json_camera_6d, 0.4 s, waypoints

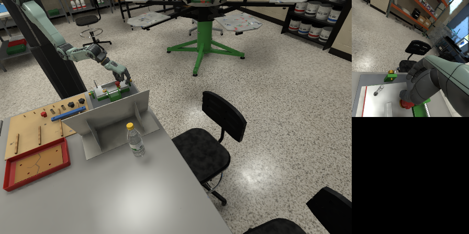R -370 -253 1350, 6 71 71, 98 7 -16, 37, tips 27 25 149, 31 81 150, 8 82 150, -14 52 67. Base. Camera 1747, -7 -70 -71
{"arm": {"position": [-0.370, -0.253, 1.350], "rotation": [0.162, -0.705, 0.690, 0.985, 0.070, -0.159], "gripper": 0.037, "thumb": [0.027, 0.025, 0.149], "index": [0.031, 0.081, 0.150], "middle": [0.008, 0.082, 0.150], "ring": [-0.014, 0.052, 0.067]}, "base": [0.000, 0.000, 0.000]}

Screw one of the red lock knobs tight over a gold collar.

{"arm": {"position": [-0.366, -0.248, 1.344], "rotation": [0.161, -0.704, 0.692, 0.985, 0.066, -0.162], "gripper": 0.028, "thumb": [0.019, 0.036, 0.147], "index": [0.031, 0.081, 0.150], "middle": [0.008, 0.082, 0.150], "ring": [-0.014, 0.052, 0.067]}, "base": [0.000, 0.000, 0.000]}
